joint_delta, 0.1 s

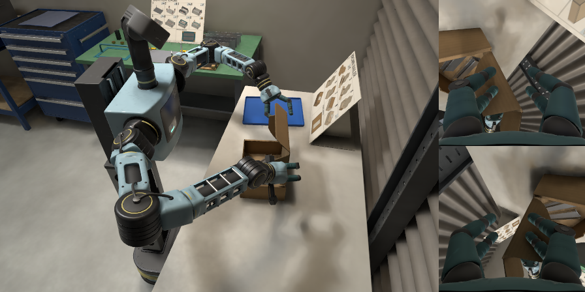R joints 114 69 -120 119 -83 28 47, 526 -151 984, 51 59 -62, -85 22 -49, 49, tips 18 -33 131, 19 33 131, -19 32 131, -19 -33 131. L joints 66 73 -67 122 -97 42 53, 518 162 983, 54 -57 -62, 83 26 49, 50, tips 19 33 131, 19 -33 131, -19 -32 131, -19 33 131. Torso joints 649. Base. Camera 437 -798 1687, -14 73 -67, 99 14 -6

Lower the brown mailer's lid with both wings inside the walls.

R405476591430738536175501t500500500i500500500m500501500r500499500 L485458519428678516247501t500500500i500500500m500499500r500500500 B500500500
